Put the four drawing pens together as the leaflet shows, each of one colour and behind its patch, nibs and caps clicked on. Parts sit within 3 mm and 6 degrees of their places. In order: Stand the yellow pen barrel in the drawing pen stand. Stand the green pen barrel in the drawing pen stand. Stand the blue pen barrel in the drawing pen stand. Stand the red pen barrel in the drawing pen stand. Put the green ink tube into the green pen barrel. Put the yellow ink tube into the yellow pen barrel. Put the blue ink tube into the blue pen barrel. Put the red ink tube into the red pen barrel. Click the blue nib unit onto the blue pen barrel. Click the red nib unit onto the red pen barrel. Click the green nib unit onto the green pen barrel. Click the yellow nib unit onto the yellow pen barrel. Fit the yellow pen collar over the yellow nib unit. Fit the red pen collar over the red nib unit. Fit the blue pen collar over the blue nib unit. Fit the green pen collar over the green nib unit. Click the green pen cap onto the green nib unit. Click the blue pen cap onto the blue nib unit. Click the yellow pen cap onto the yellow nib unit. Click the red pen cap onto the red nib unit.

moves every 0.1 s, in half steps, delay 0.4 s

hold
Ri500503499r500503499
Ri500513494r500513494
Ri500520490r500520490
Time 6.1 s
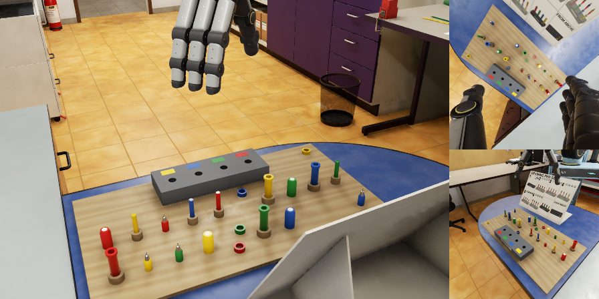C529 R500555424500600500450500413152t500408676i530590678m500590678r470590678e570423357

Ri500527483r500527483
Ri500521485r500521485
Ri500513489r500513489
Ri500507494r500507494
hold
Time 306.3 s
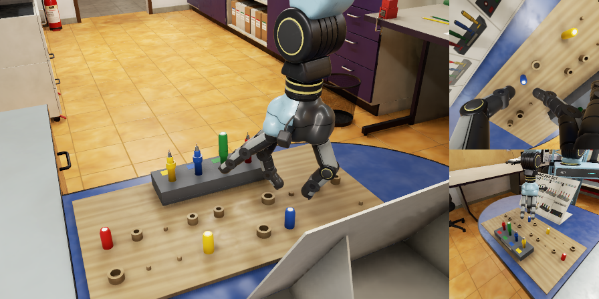C529 R529613420496600502411495546034t500470676i530624657m500527678r470625657e560439382

R500502500
hold
hold
hold
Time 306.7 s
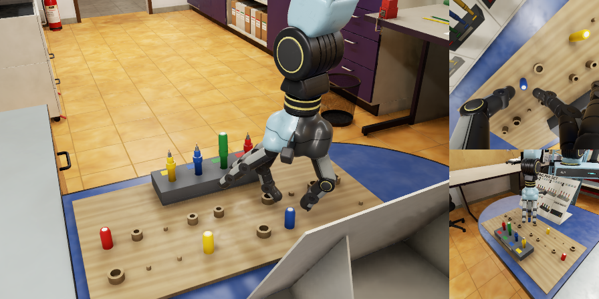C529 R529620420495600502408495540034t500470676i530624657m500527678r470625657e559443386

hold
hold
hold
hold
R500506500
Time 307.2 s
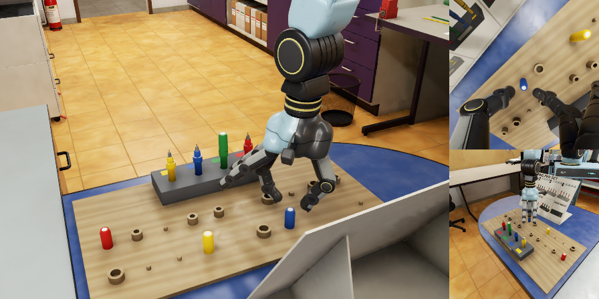C529 R529620420495600502408495539034t500470676i530624657m500527678r470625657e559443387

R499516503t500501500
R499526503t500503499i500499501m500498500
R499530503t500507498i500495504m500492498r500497502
R500530500t500501500i500501500m500499501r500500499
R500530500m500501501r500501499
R500524500
R500518500
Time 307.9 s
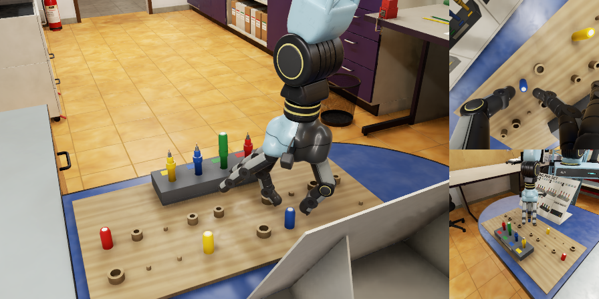C529 R529622420495600502408495539034t500471676i530624657m500527678r470625657e558445389

hold
hold
R500500500
Rt500504500m500497500
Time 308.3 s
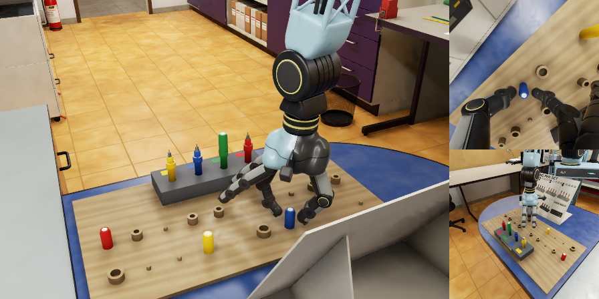C529 R529629420495600502408495539029t500473676i530624657m500525678r470625657e555450392

Rt500505500m500495500
Rt500505500m500495500
Rt500505500m500495500
Rt500505500m500495500
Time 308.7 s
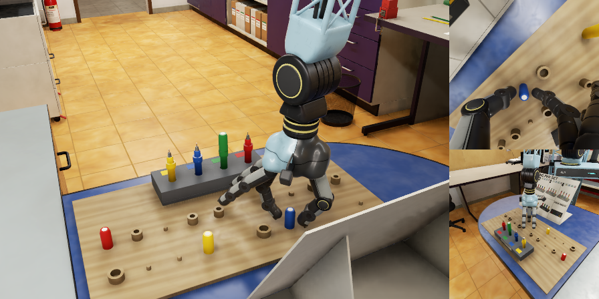C529 R529630421495600502408495539030t500472676i530624657m500525678r470625657e554451393

Rt500505500m500495500
Rt500503499m500495498
Rt500508496i500495505m500486494r500495504
Rt500514493i500493506m500477489r500493506
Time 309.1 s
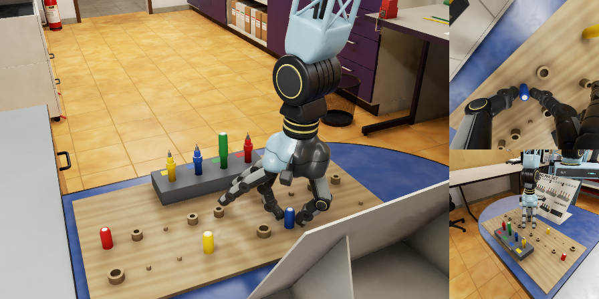C529 R529630421495600502408495539018t500478676i530624657m500520678r470625657e554451393

Rt500516493i500493506m500475489r500493506
Rt500516494i500490508r500492506
Ri500494505r500492506
Ri500495503r500492506
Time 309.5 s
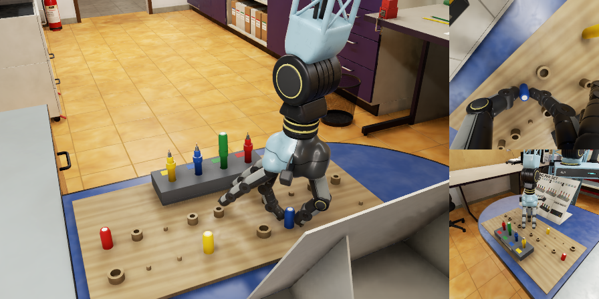C529 R529630420495600502408495539014t500480676i530623659m500517678r470622659e554451393

Ri500497502r500492505
Ri500496502r500492505
Ri500495503r500493504
R500496500m500475489r500493504
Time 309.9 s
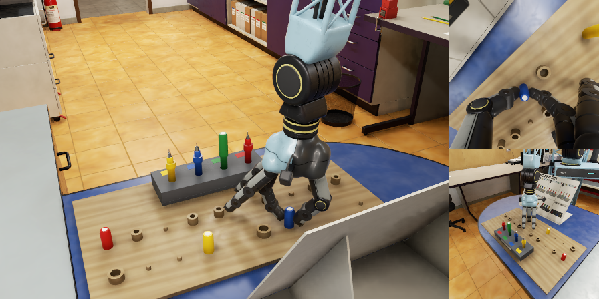C529 R529630421495600502408495539013t500481675i530611668m500517677r470613667e554451393

R500490500i500495503
R500484500
R500478500
R502474499r500498501
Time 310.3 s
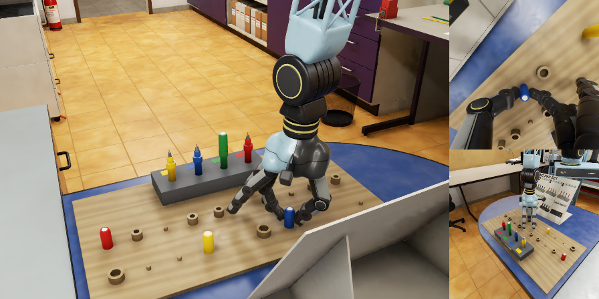C529 R529630421495600502408495539013t500481675i530606671m500517677r470604672e554451393

R502468499
R502460499
R502450499
R502438499499502498500
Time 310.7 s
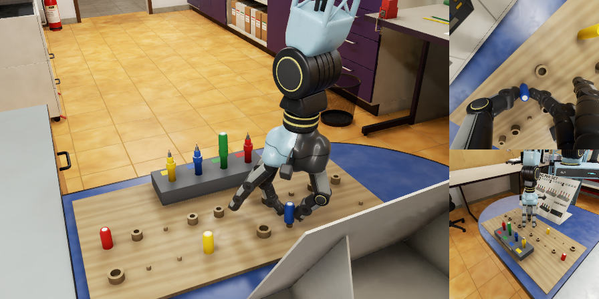C529 R528627421495600502408494539013t500481675i530602674m500517677r470600675e556448391

R500426500499506498500
R501416502500514500500
R499414503500522500500
R487418511500526500500
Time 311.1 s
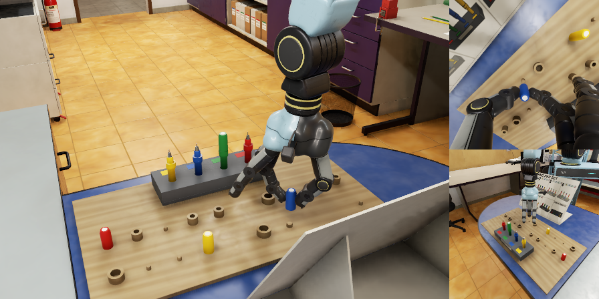C529 R529619420495600502408494539013t500481675i530601674m500517677r470598675e559443386

R469430519498526501500
R450458535497526499500
R437486548499526498500
R427502557499528498500
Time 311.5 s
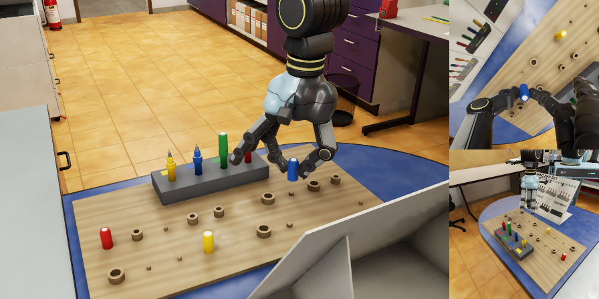C529 R529601421495600503413495549013t500481675i530601674m500517677r470598675e565432374

R427502557500528500500
R429498556501526502500
R427498557501526502500
R427498557503526501500e456532523
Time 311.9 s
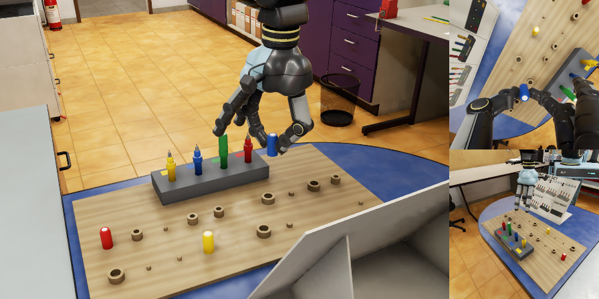C529 R518594428497600503424495565013t500481675i530601674m500517677r470598675e561431369

R428500554502526499500
R431500555502526499500
R433500554501524502500
R439500549501522502500
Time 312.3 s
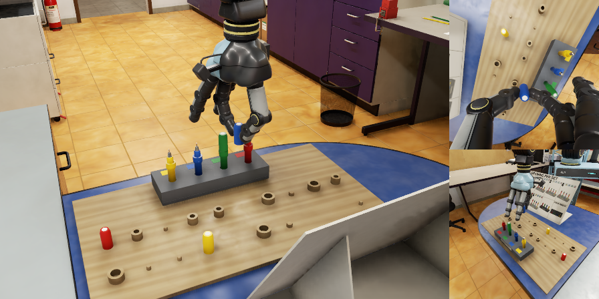C529 R503593440497600503438496578013t500481675i530601674m500517677r470598675e551437374

R450502539501520502500
R464514526503514501500
R481524516503510501500
R495526507500506500500
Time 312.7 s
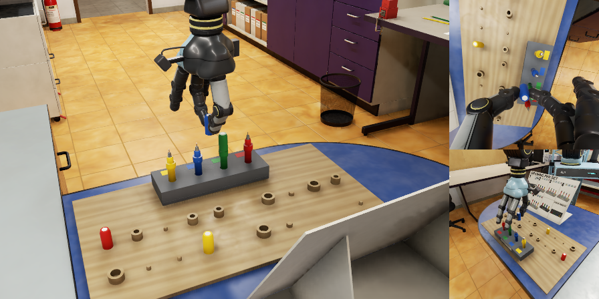C529 R490593451498600504453496588013t500481675i530601674m500517677r470598675e542444379

R498518501
hold
R500502500503500501500
R500500500
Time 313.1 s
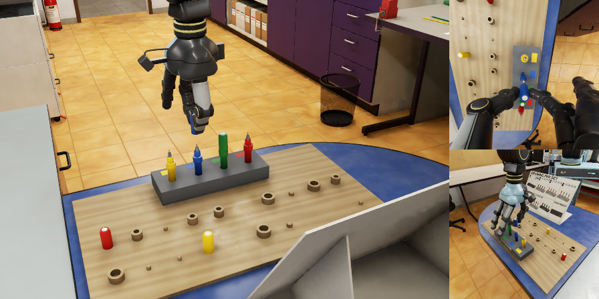C529 R483597456498600504462495592013t500481675i530601674m500517677r470598675e535451382

hold
hold
hold
hold
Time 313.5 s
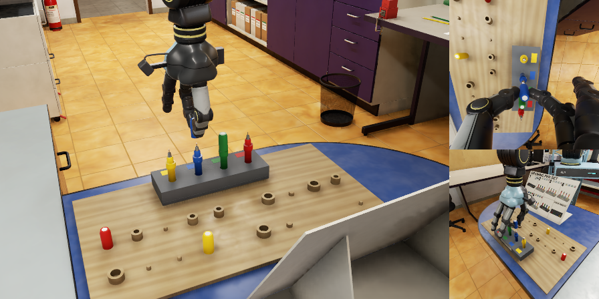C529 R483598457498600505462495593013t500481675i530601674m500517677r470598675e534452383

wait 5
R500504500
R498508501
R498512501501500497500
R500512500
R501512497
R503510501
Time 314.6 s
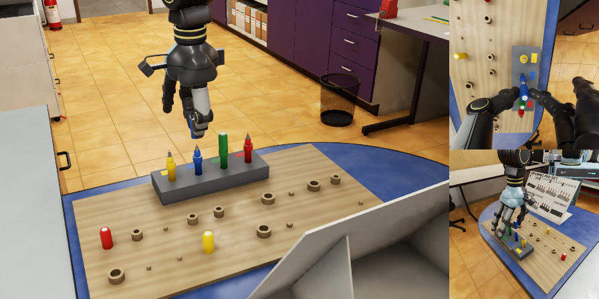C529 R483599456498600505462495593013t500481675i530601674m500517677r470598675e534452383

R501510502
R498512501
R500512500
R500512500
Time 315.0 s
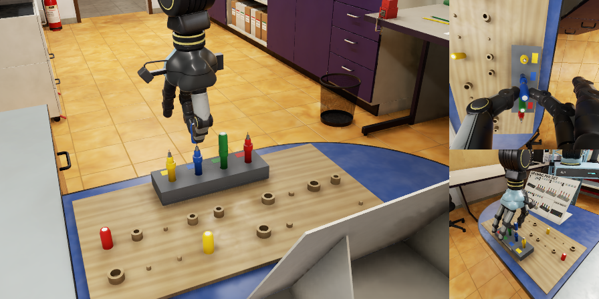C529 R483601456499600505462495593013t500481675i530601674m500517677r470598675e533453383

R500510500
R499508498
R501506497
R502506499
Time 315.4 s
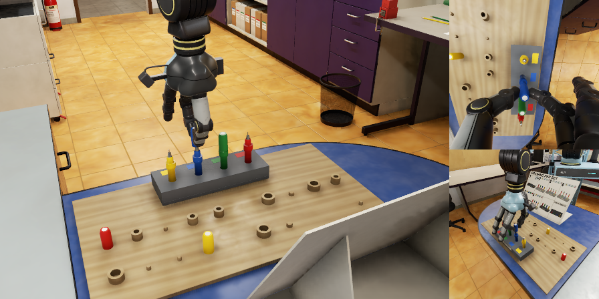C529 R483604457499600505462495593013t500481675i530601674m500517677r470598675e532455384

R500506500
R500506500
R500506500
R500506500
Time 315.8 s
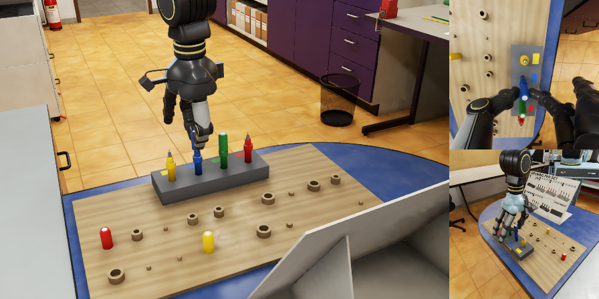C529 R483606456499600505462495593013t500481675i530601674m500517677r470598675e531455385

R500506500
R500504500
R500506500
R500506500
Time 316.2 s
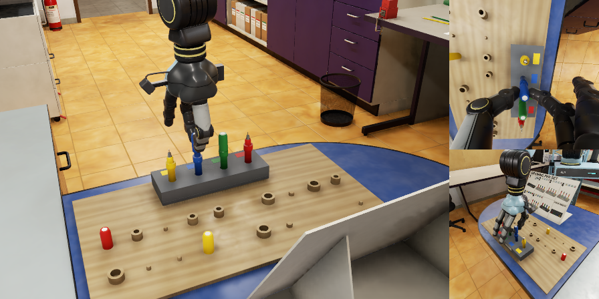C529 R483607456499600505462495593013t500481675i530601674m500517677r470598675e531456385

R500508500
R500506500
hold
R500504500
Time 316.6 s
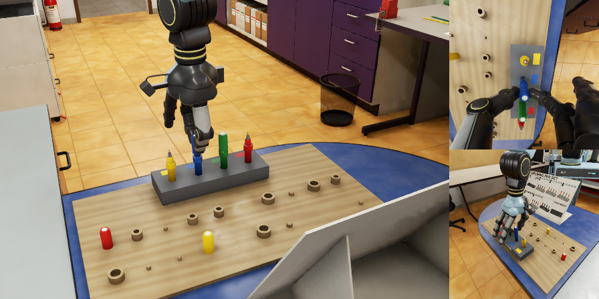C529 R483608456499600505462495593013t500481675i530601674m500517677r470598675e531457386

hold
R500504500
R500504500
R500504500
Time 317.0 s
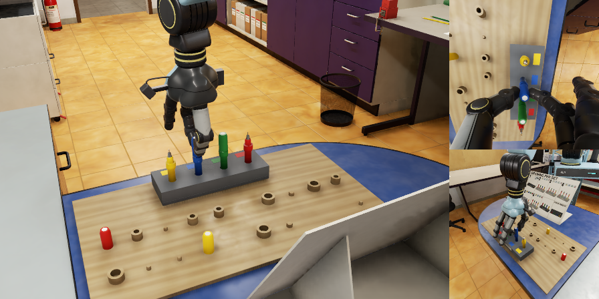C529 R483609457499600505462495593013t500481675i530601674m500517677r470598675e530458386

R500504500
R500506500
hold
R500500500
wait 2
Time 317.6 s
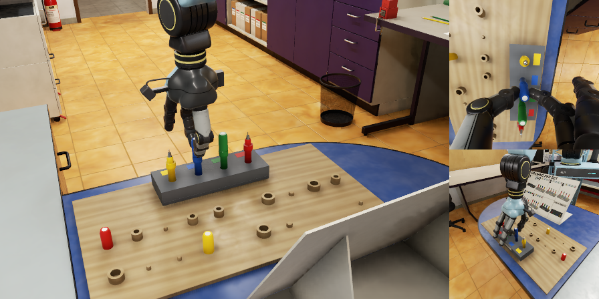C529 R483610457499600506462495593013t500481675i530601674m500517677r470598675e530458387

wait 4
R501502497
R501504497
hold
R500504500
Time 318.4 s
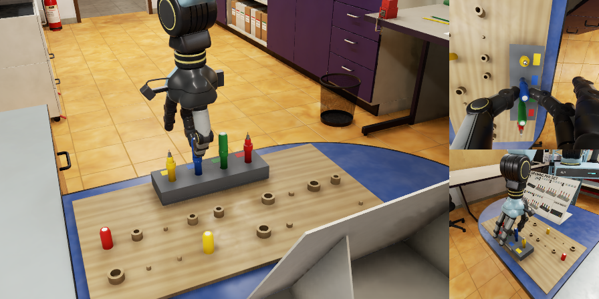C529 R483610457499600505462495593013t500481675i530601674m500517677r470598675e530458387

R500506500
hold
R502508499
hold
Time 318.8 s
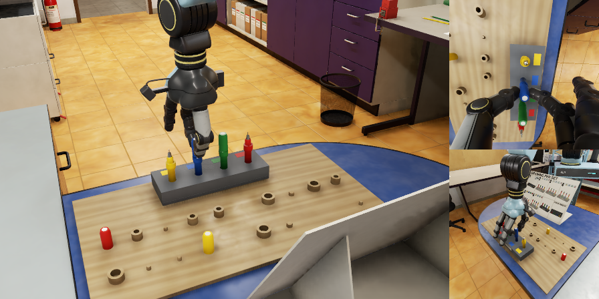C529 R483610456499600506462494593013t500481675i530601674m500517677r470598675e530458386

R502510499
hold
R500510500
R499510498
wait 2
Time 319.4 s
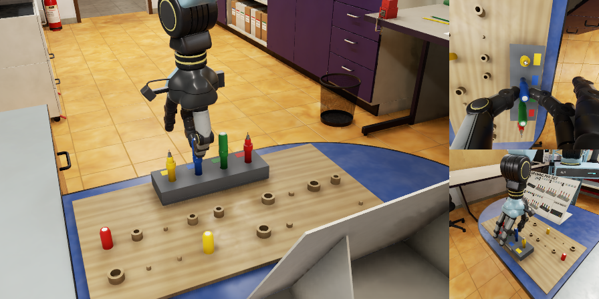C529 R483610456499600506462494593013t500481675i530601674m500517677r470598675e530458387

R502510499
hold
hold
R500506500
R500504500
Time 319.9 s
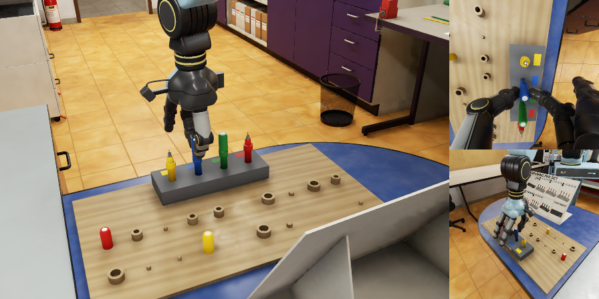C529 R483611456499600506462494593013t500481675i530601674m500517677r470598675e530458387

R500500500
R500496500
R500494500
R500492500
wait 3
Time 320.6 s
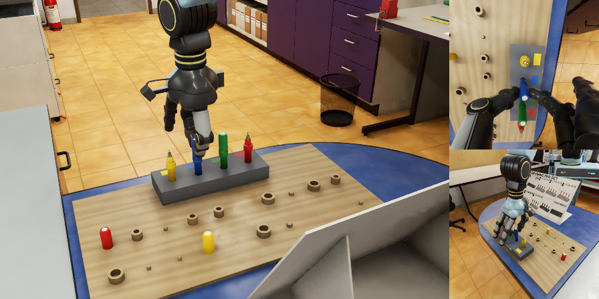C529 R483610456499600506462495593013t500481675i530601674m500517677r470598675e530458386

hold
hold
hold
hold
hold
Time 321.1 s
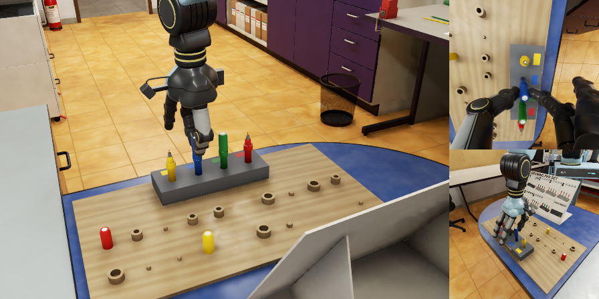C529 R483609456499600505462495593013t500481675i530601674m500517677r470598675e530458386

R500502500
R500506500
R500506500
R500506500
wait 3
Rt500508497m500487495
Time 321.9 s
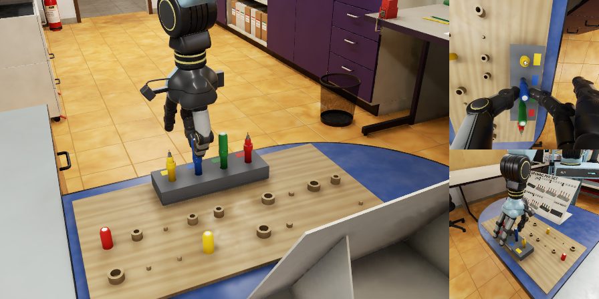C529 R483610457499600505462495593013t500481675i530601674m500517677r470598675e530458386

Rt500499500m500499500
Rm500501500
hold
Rt500499500
Rm500501500
Rt500495500i500502499m500504500r500502499
Rt500490500i500512492m500509500r500514492
Rt500492500i500513491r500516490
Ri500513491m500504500r500514490
Ri500513490r500512491
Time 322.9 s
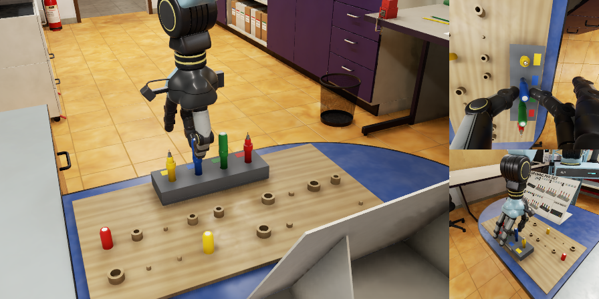C529 R483610456499600505462495593017t500479675i530601674m500519678r470598675e530458387

Ri500510492r500511491
hold
Ri500503497r500504496
hold
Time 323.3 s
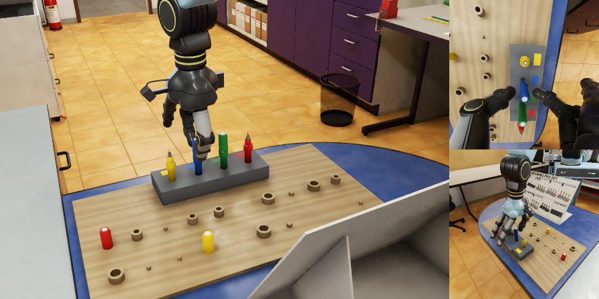C529 R483611456499600505462495593034t500471676i530614666m500527678r470613666e530458387

Ri500501499r500502499
hold
R500498500
R500494500
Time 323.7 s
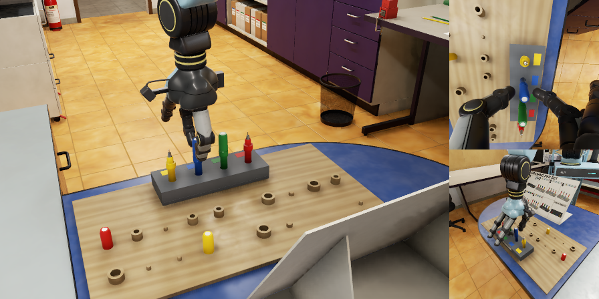C529 R483611456499600505462495593034t500470676i530623658m500527678r470623658e530458387

R500488500
R502480499
R502472499
R500462500500498500500
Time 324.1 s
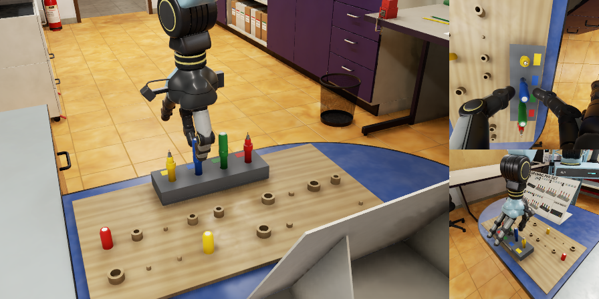C529 R483610457499600505462495593034t500470676i530624657m500527678r470625657e530458387

R499454498500496500500
R502448486500490500500
R504450467500482500500
R507468441500476500500
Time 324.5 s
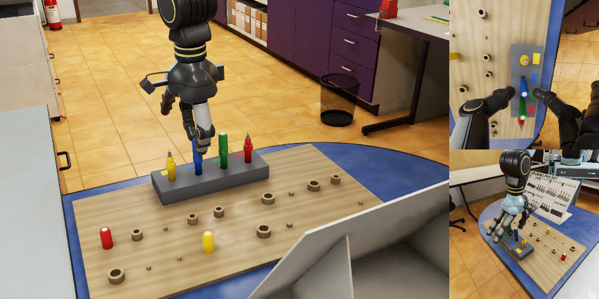C529 R483606456499600506462495592034t500470676i530624657m500527678r470625657e531456385

R509492422498474501500
R511508411498472501500
R511510408498472501500
R511506406499472498500
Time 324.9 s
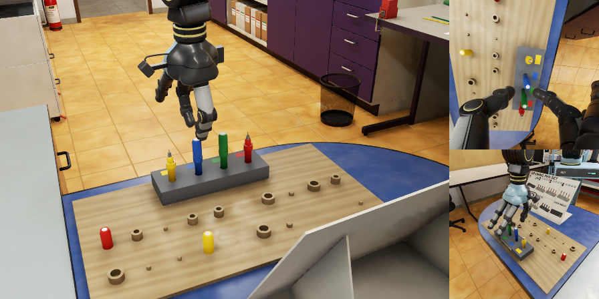C529 R484596452498600506454494589034t500470676i530624657m500527678r470625657e535449381

R512506410499474498500
R511504411497474499500
R512504414498472501500
R513508412498472501500
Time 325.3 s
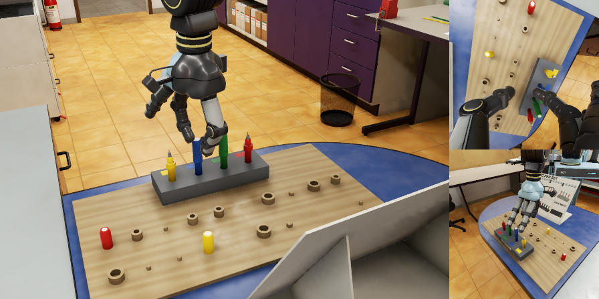C529 R485597437497600505439494579034t500470676i530624657m500527678r470625657e539442374

R511516413499472498500
R509540436499474498500
R505564464497474499500
R504574489497478499500
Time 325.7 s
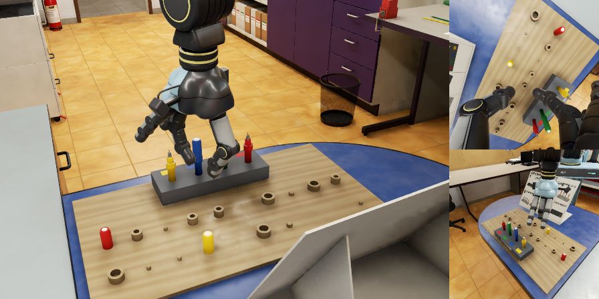C529 R488598418496600504425494566034t500470676i530624657m500527678r470625657e541437367

R502568499498480501500
R500554500500484500500
R498544501500488500500
R498530501500492500500
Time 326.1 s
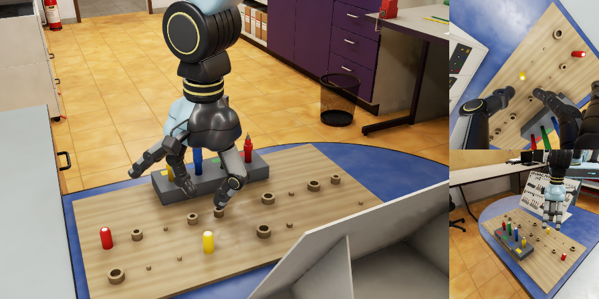C529 R490607405496600503413495549034t500470676i530624657m500527678r470625657e540437366

R500520500501494502500
hold
R502504499
R500500500500500500500
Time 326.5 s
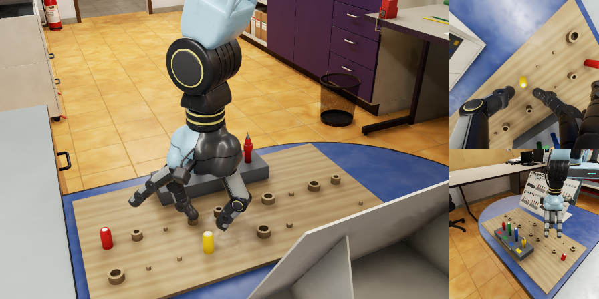C529 R490617405496600502408496540034t500470676i530624657m500527678r470625657e534444374

hold
hold
hold
hold
hold
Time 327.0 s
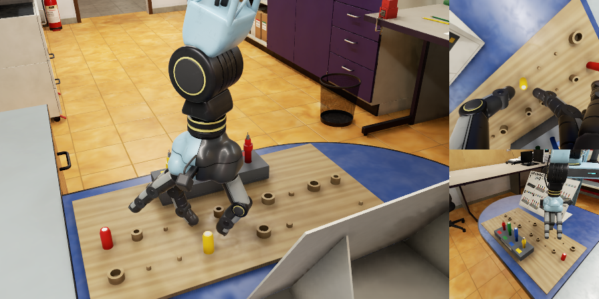C529 R490620405495600502407495537034t500470676i530624657m500527678r470625657e533446375

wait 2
R500508500m500499500
R500518500t500504499i500497502m500494498r500498502
R500526500t500501500i500501500m500499500r500499500
R500528500t500505499i500497502m500493498r500498502
R500530500t500500501i500502499m500502502r500501499
R500532500t500502500i500501500m500497500r500503498
R500526500t500499501i500502499m500503501r500503497
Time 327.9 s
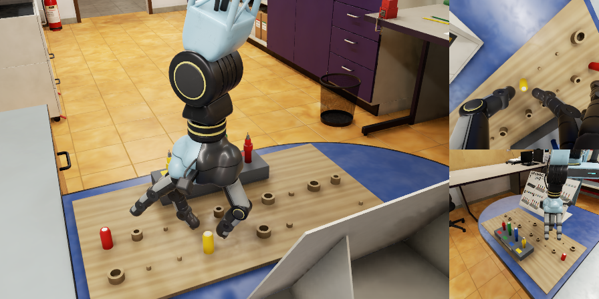C529 R490622405495600502407495537030t500471675i530623658m500524677r470624657e533447376

R502518499
R500508500
hold
hold
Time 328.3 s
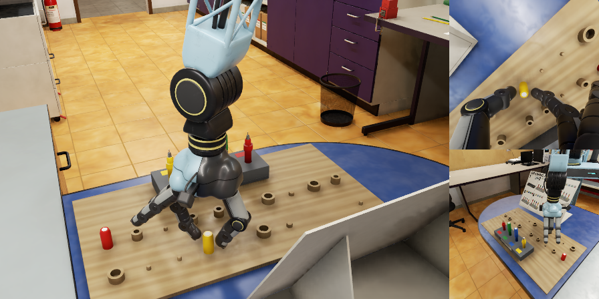C529 R490629405495600502407495537027t500473675i530625657m500523678r470623659e529452379

Rt500504500m500497500
Rt500505500m500496500
Rt500505500m500496500
Rt500505500m500496500
Rt500505500m500496500
Rt500505500m500496500
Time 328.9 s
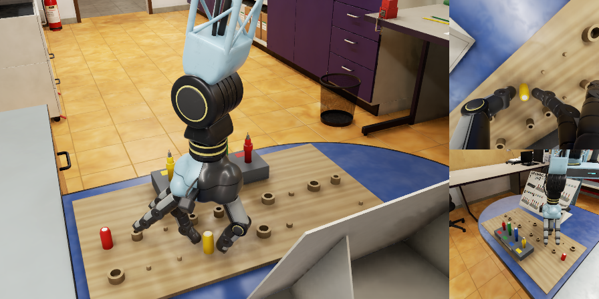C529 R490630405495600502407495537029t500473676i530623658m500525678r470625657e528453379

Rt500501500m500500501
Rt500506498i500499500m500491497r500497502
Rt500512495i500496503m500481492r500493506
Rt500516493i500493506m500474488r500492506
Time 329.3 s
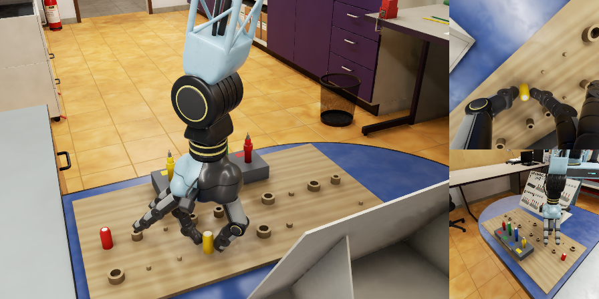C529 R490630405495600502407495537018t500479676i530623658m500520678r470625657e528453379

Rt500516493i500494505m500476489r500492506
Rt500517493i500495504m500475489r500492506
Ri500495503r500492505
Ri500496503r500492505
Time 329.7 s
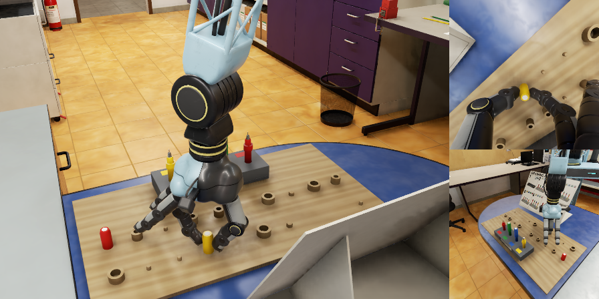C529 R490630405495600502407495537014t500480676i530619662m500518678r470622659e528453379

Rr500492505
Ri500501499r500492505
R500496500r500492504
R500490500r500492504
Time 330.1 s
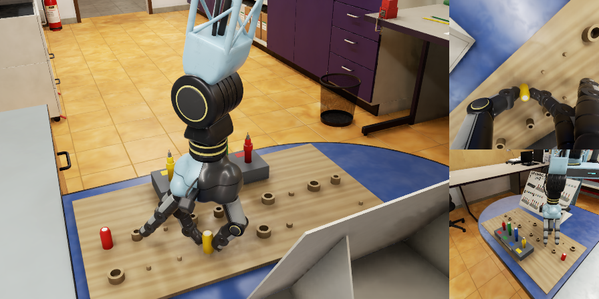C529 R490630405495600502407495537013t500481675i530612668m500518677r470613666e528453379

R500484500r500493504
R500480500
R500474500
R500468500
